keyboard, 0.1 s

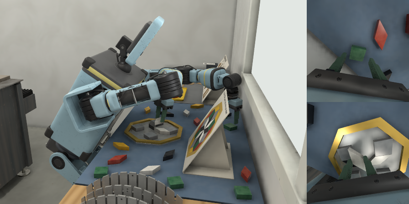R 40 550 1358, -15 99 6, 55 14 -83, 34. L 408 559 1371, 7 100 4, -48 0 88, 67. Base. Camera 1464, 0 32 95, 100 -1 0

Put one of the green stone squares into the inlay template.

R> f5 x10 L> d1 f7
